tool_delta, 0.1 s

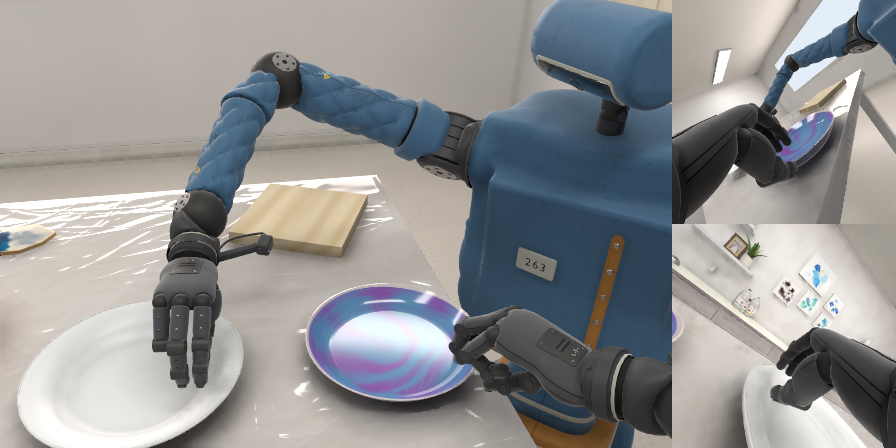R -158 452 470, 3 79 -61, 5 -62 -79, 25, tips 17 26 124, 25 68 125, 6 68 125, -13 40 66. L 163 445 470, -43 81 40, 59 59 -55, 25, tips 17 -26 123, 25 -67 124, 6 -67 125, -13 -41 66. Camera 499, 0 49 87, 100 0 0

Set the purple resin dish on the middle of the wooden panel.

R498510487500500500499t501500500i500500500m500500500r500500499 L500500500500500500499t500500500i500500500m500499500r500500500
